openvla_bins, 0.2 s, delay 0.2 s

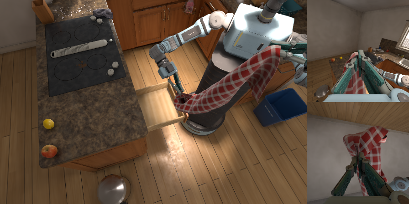R 134 -60 858, 52 86 0, 83 -50 25, 3. L 337 -147 469, -93 -26 26, 34 -90 29, 2. Camera 1970, 0 -44 -90

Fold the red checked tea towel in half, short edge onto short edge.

139 136 141 129 128 132 1 127 123 123 129 126 128 0
